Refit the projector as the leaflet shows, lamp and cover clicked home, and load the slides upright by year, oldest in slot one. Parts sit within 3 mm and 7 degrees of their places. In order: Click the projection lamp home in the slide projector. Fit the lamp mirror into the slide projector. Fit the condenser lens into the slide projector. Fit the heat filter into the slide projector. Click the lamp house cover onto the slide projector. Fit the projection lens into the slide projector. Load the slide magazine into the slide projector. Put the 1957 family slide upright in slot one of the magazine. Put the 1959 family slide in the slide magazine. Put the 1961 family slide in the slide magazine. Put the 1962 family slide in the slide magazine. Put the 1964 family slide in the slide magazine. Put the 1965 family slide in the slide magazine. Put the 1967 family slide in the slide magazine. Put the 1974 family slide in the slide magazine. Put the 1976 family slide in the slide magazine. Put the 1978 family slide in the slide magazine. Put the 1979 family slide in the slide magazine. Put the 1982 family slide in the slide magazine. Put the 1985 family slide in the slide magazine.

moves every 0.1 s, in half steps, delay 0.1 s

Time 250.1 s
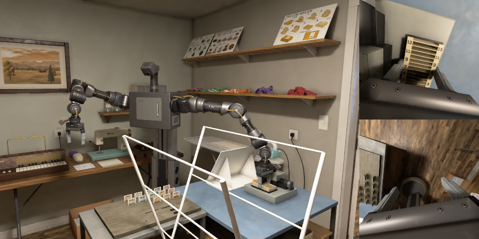C508 R337595643500600500410500543110e322508699 L633663638501600499418500443073e593545662

hold
L500500500498500499500
L500500500
L500500500498500499500
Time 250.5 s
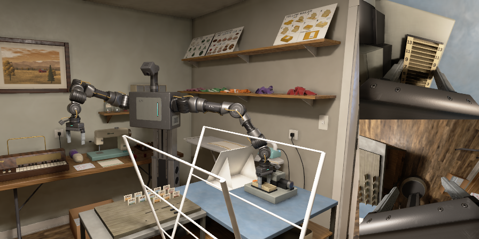C508 R337595643500600500410500543110e322508699 L633663638502600497418500443073e594545663

L500500500
L500502500498500499500
hold
L498502501498500499500
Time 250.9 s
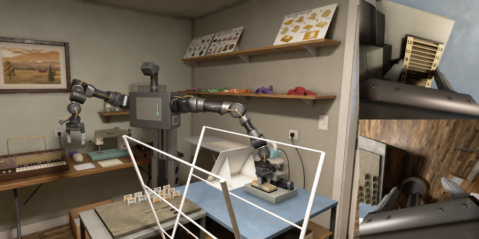C508 R337595643500600500410500543110e322508699 L633663638503600496418500443073e594544663

Le501498496
hold
hold
hold
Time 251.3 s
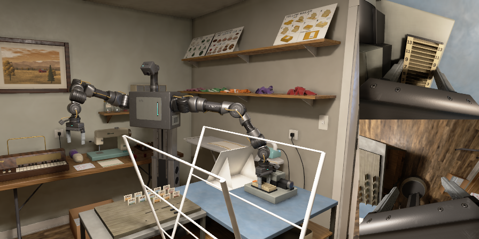C508 R337595643500600500410500543110e322508699 L633663638503600495418500443073e594544663

hold
L500500500500500500500
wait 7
L500500500500500500513
hold
hold
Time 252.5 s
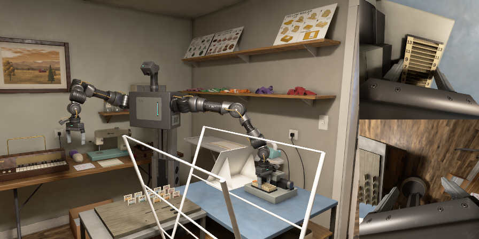C508 R337595643500600500410500543110e322508699 L633663638504600495418500443073e594544663

hold
hold
hold
L500480500
L498462501
